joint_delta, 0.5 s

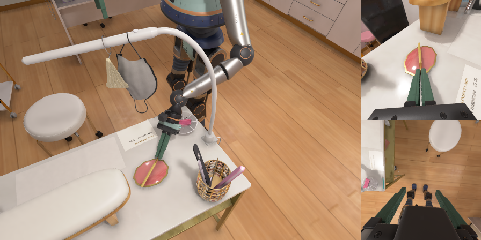R joints 92 4 -73 73 87 -107 69, 459 17 366, 0 0 -100, 0 -100 0, 80. L joints 3 46 -19 78 -2 -40 -109, 485 532 33, 62 44 -65, 58 -81 0, 3. Torso joints 440. Camera 613 932 793, -29 -53 -79, -87 49 0

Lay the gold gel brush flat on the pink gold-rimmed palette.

L504492497483490511503498
